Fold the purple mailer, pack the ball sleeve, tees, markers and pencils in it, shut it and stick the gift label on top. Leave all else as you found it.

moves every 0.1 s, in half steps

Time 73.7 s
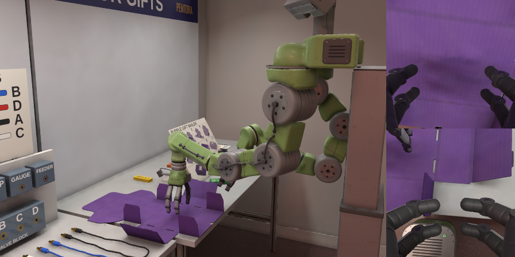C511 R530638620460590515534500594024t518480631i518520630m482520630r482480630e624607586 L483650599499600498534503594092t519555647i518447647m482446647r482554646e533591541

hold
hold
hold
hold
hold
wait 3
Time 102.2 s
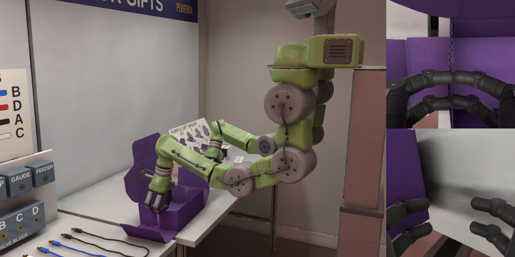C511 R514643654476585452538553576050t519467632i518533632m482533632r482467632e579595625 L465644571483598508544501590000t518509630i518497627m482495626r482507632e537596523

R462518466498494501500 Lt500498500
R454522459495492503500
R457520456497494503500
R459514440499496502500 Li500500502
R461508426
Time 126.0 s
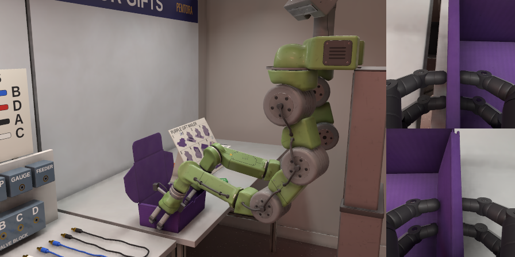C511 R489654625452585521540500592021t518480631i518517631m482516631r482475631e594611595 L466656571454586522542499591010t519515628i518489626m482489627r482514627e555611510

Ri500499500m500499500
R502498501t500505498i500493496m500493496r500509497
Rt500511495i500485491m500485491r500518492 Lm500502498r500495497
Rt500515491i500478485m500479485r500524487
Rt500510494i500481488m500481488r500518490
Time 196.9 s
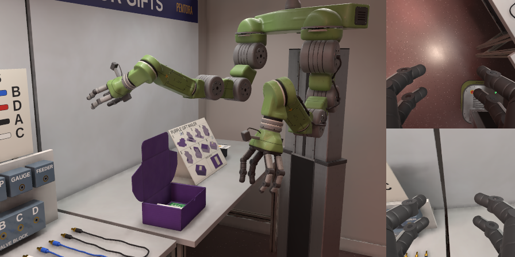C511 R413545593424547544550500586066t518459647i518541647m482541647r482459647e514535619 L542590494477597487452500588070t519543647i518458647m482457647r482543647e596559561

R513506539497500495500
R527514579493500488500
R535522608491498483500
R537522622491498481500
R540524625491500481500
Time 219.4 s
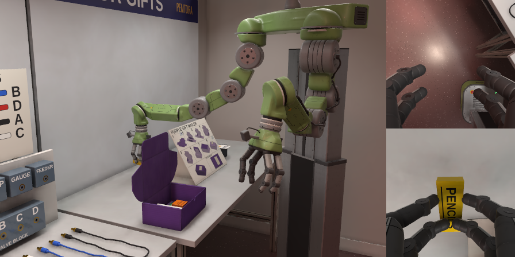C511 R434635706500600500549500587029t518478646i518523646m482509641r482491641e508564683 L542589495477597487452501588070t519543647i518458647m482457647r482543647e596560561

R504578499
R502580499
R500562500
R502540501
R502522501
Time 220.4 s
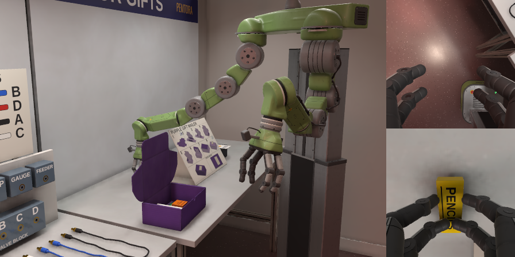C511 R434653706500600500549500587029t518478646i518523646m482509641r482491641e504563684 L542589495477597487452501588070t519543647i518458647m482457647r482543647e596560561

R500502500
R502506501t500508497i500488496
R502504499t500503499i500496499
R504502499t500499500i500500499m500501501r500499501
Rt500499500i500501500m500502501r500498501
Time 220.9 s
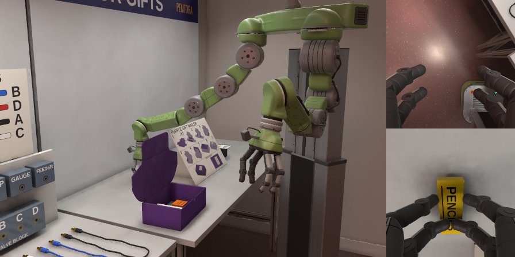C511 R434654706500600500549500587031t518477647i518524646m482508641r482492641e503563685 L542589495477597487452501588070t519543647i518458647m482457647r482543647e596560561

Rt500498500i500501500m500503501r500497501
Rt500498500i500502500m500505501r500495501
Rt500492500i500508500m500516503r500484503
Rt500491500i500510500m500520504r500480504
Ri500507500m500522504r500479504
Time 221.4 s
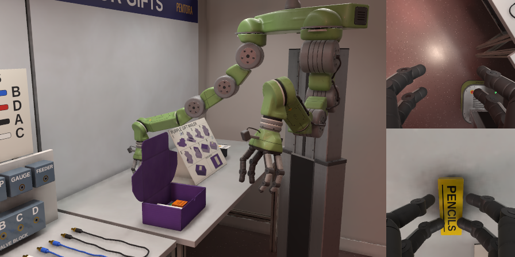C511 R434654706499600500549500587045t518470647i518531646m482519643r482480644e503563685 L542589495477597487452501588070t519543647i518458647m482457647r482543647e596560561

Rm500520503r500483503
Rr500493501
R500498500m500503501
Rm500498500r500501500
Rm500496500
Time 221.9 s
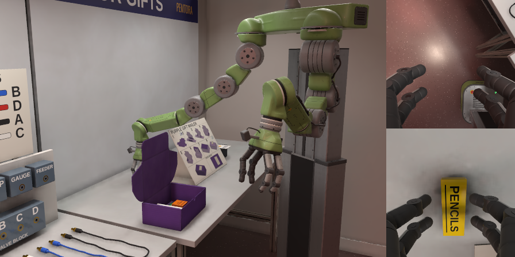C511 R434655706500600500549500587051t518466647i518534646m482537647r482465646e503563685 L542589495477597487452501588070t519543647i518458647m482457647r482543647e596560561

hold
R502498499
R502500499
hold
hold
hold
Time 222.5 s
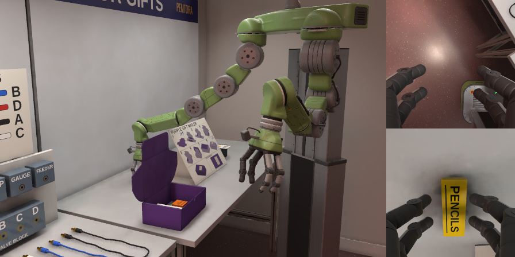C511 R434655706500600500549500587051t518466647i518534646m482534647r482466646e502563685 L542589495477597487452501588070t519543647i518458647m482457647r482543647e596560561

hold
hold
R507496498
hold
R504496499
hold
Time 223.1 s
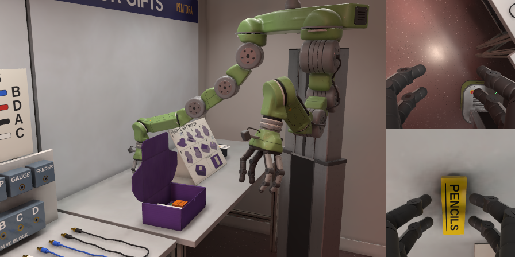C511 R434654706499600500549500587051t518466647i518534646m482534647r482466646e503563684 L542589495477597487452501588070t519543647i518458647m482457647r482543647e596560561

hold
R506504502500502500500
R507508506500504500500
R507510504
R504508501
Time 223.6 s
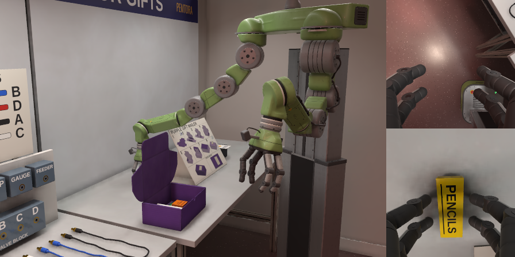C511 R435657707500600500550500586051t518466647i518534646m482534647r482466646e503563685 L542589495477597487452501588070t519543647i518458647m482457647r482543647e596560561

hold
hold
R502498499
Rt500506500i500495500m500494500r500505500
Rt500511500i500489500m500489500r500511500
Rt500512500i500489500m500488500r500512500
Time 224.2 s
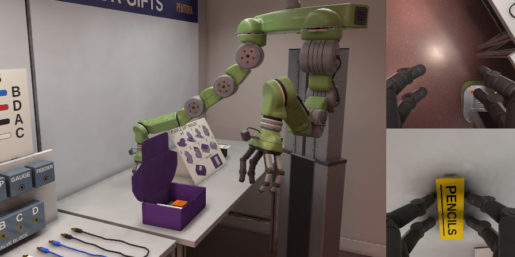C511 R435657707500600500550500586038t518474647i518527646m482528647r482472647e503563685 L542589495477597487452501588070t519543647i518458647m482457647r482543647e596560561

Ri500489500m500489500r500512500
Rt500502500i500496500m500495500r500505500
Rt500503499i500497499m500496499r500503499
Rt500508497i500491497m500490497r500509497
Rt500513495i500484494m500484494r500516494
Ri500483494m500483493r500517494
Rm500483494
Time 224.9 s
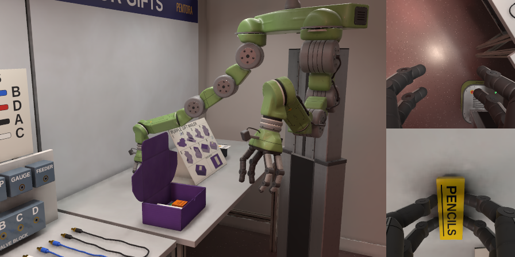C511 R435657707500600500550500586030t518478646i518523646m482523646r482477646e503563685 L542589495477597487452501588070t519543647i518458647m482457647r482543647e596560561

Ri500484495
Rm500484495
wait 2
R502494501
R502486501
R502474499
R504460499
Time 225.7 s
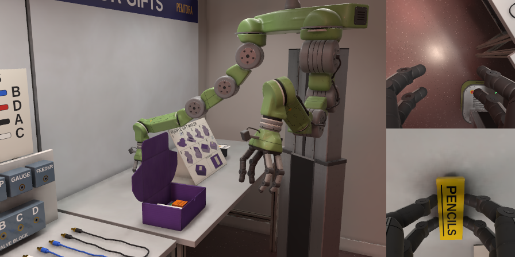C511 R435656707500600500550500586029t518478646i518523646m482523646r482477646e504564685 L542589495477597487452501588070t519543647i518458647m482457647r482543647e596560561

R504442499
R504428499
R502424499
R502430499
R502448501
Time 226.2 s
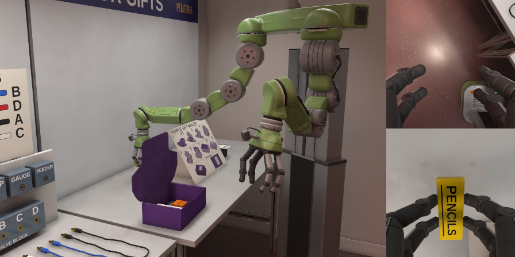C511 R435639707499600500550500586029t518478646i518523646m482523646r482477646e509565683 L542589495477597487452501588070t519543647i518458647m482457647r482543647e596560561

R502474501
R500492500
hold
hold
hold
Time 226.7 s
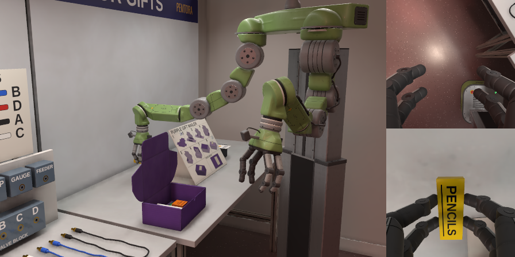C511 R435635707500600500550500586029t518478646i518523646m482523646r482477646e509565683 L542589495477597487452501588070t519543647i518458647m482457647r482543647e596560561

R510478467500506500500
R517456434500510500500
R524442411500512500500
R532438405500518500500
R554444418498532499500
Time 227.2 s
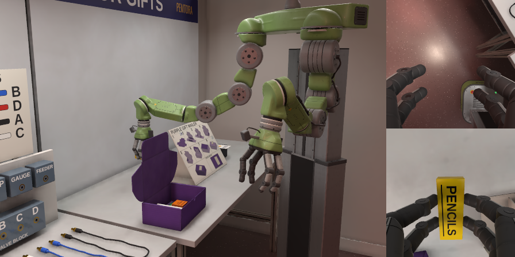C511 R439624691499600501558500581029t518478646i518523646m482523646r482477646e516568675 L542589495478597487452501588070t519543647i518458647m482457647r482543647e596560561

R575450437499546498500
R594456451499558498500
R604462458499564498500
R609470463499566498500
R607480463499566498500
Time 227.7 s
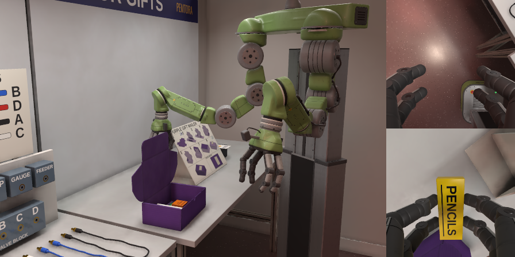C511 R464613678498600501591502542029t518478646i518523646m482523646r482477646e538573669 L542589495478597487452501588070t519543647i518458647m482457647r482543647e596560561

R601512461499566498500e592510484
R597544462497562495500e598516487
R596564464497560495500
R594570463499560498500
R590566458500556500500
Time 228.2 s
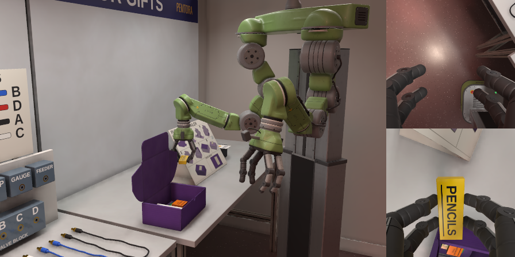C511 R489623668499600500599501486029t518478646i518523646m482523646r482477646e565579666 L542590494477597487452501588070t519543647i518458647m482457647r482543647e595560561

R580558449498550499500
R558534425498534499500
R533510401498516499500
R517496386
R508492381
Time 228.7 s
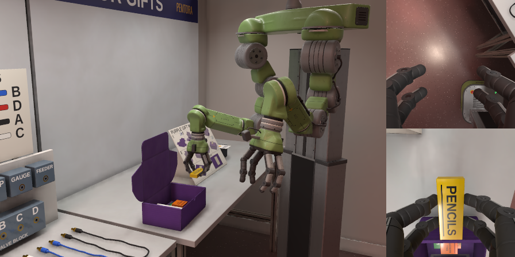C511 R503631649499600501592501461029t518478646i518523646m482523646r482477646e575582671 L542589494477597487452501588070t519543647i518458647m482457647r482543647e595560561

R497490382499500498500
R483490389
R454496403
R426502420
R415502435
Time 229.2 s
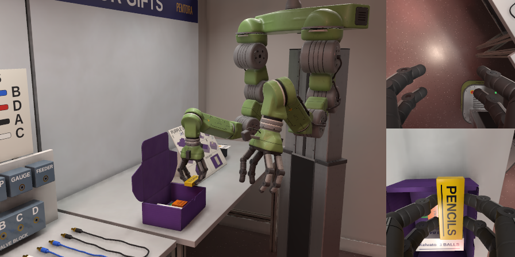C511 R495631619500600501592500461029t518478646i518523646m482523646r482477646e556584663 L542590494477597487452501588070t519543647i518458647m482457647r482543647e595560561

R421502450
R452500471
R481496492
hold
hold
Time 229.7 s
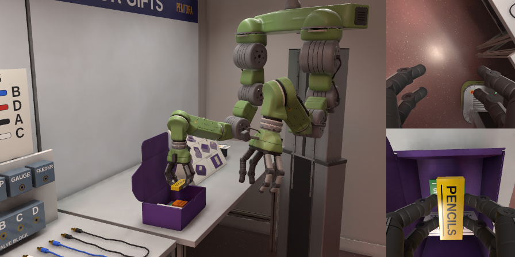C511 R484631611500600501592500461029t518478646i518523646m482523646r482477646e546583656 L542590494477597487452501588070t519543647i518458647m482457647r482543647e596560561

hold
R500500500499500502500
R498516499
R498542501
R499562504
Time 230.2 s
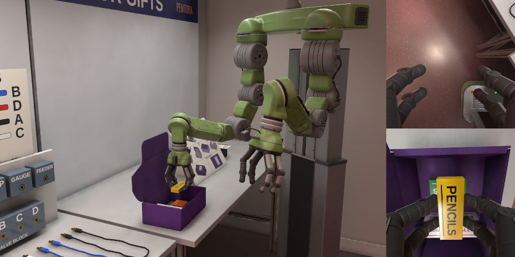C511 R484635611500600500592501461029t518478646i518523646m482523646r482477646e546584656 L542590494477597487452501588070t519543647i518458647m482457647r482543647e596560561

R499568504498502501500
R499558504
R501540504
R499520502t500506499i500492498m500492498r500508498
R502508501t500499500i500499500m500499500r500501500
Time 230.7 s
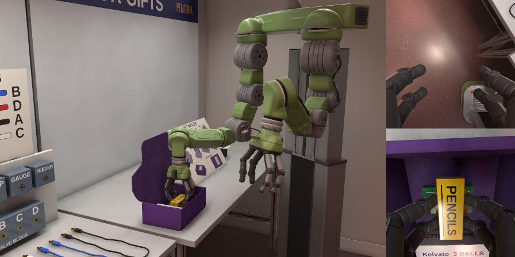C511 R484648612499600500592500460030t518478646i518523646m482523646r482477646e547586657 L542589494477597487452501588070t519543647i518458647m482457647r482543647e596560561

Ri500501500m500501500r500499500
Rt500499500i500502500m500501500r500499500
R501500502t500499500i500502500m500502500r500498500
Rt500498500i500503500m500502500r500498500
Rt500492500i500507500m500508500r500493500
Rm500509500
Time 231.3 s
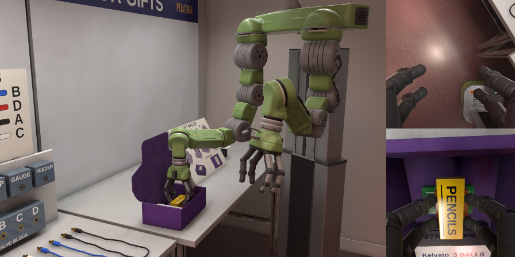C511 R484649612499600499592501460036t518474647i518527646m482526647r482474647e547586657 L542590494477597487452501588070t519543647i518458647m482457647r482543647e596560561

Rm500509500
Rm500503500
Rr500499500
Rm500498500
hold
Rm500499500
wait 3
R499500504
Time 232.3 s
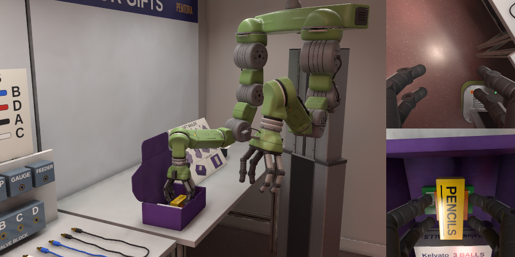C511 R484649612499600499592501460049t518468647i518532646m482533647r482468647e547586657 L542590494477597487452501588070t519543647i518458647m482457647r482543647e596560561

hold
hold
hold
R501482502 L479476527503480505500t500494500i500505500m500505500r500494500
R502460501 L455454553507460511500t500489500i500511500m500511500r500489500
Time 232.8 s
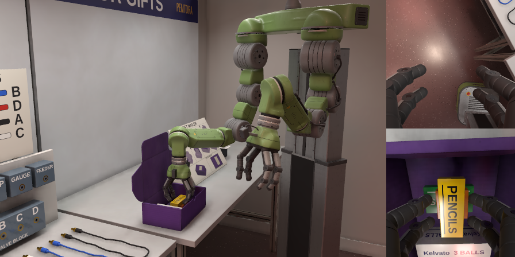C511 R483646612499600499592501460049t518468647i518532646m482533647r482468647e547585657 L539586498476596486444498583065t519540647i518459647m482459647r482540647e595560562

R504438501 L437438571510448515500t500488500i500512500m500512500r500488500
R504426499t500503500i500498500m500497500r500503500 L431430580514442517500t500488500i500512500m500512500r500488500
R507426496t500509500i500492500m500492500r500508500 L428426581515440519500t500488500i500513500m500512500r500488500
R511436491t500512500i500488500m500488500r500512500 L428428581515438519500t500497499i500505499m500505499r500495499
R511462493t500501500i500499500m500498500r500502500 L428430581517438520500t500488497i500518495m500518495r500483495
